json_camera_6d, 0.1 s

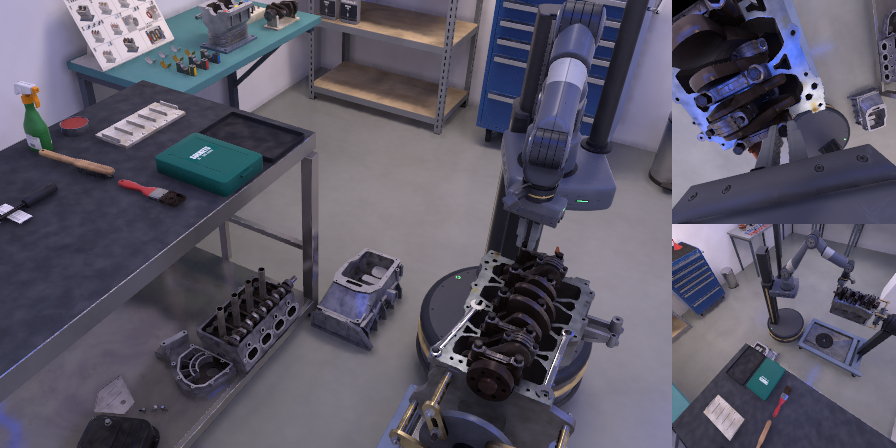R 399 38 1385, -1 80 60, -81 -36 46, 13. Base. Camera 1864, 2 -80 -60
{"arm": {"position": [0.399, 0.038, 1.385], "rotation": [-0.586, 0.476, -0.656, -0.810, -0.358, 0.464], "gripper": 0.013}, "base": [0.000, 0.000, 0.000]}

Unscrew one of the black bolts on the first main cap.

{"arm": {"position": [0.399, 0.035, 1.384], "rotation": [-0.561, 0.486, -0.670, -0.828, -0.341, 0.445], "gripper": 0.000}, "base": [0.000, 0.000, 0.000]}
